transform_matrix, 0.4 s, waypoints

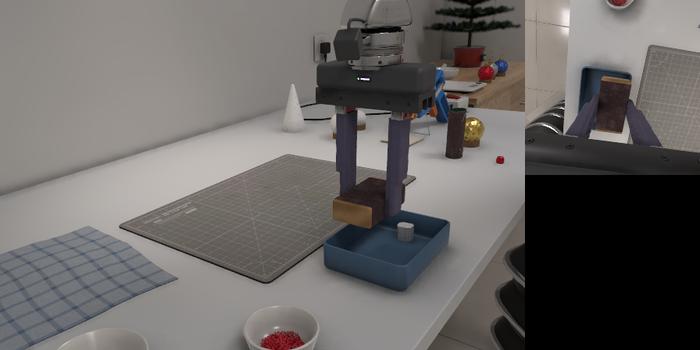R 587 115 82, 1 0 -100, 71 -70 1, 50. Camera 770 669 314, -9 -94 -32, -99 11 -5
matrix: 0.702 0.712 0.006 0.587 0.712 -0.702 -0.004 0.115 0.002 0.007 -1.000 0.082; gripper: 0.050

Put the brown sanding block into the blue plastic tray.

matrix: 0.696 0.718 0.004 0.572 0.718 -0.696 -0.002 0.127 0.001 0.004 -1.000 0.076; gripper: 0.042
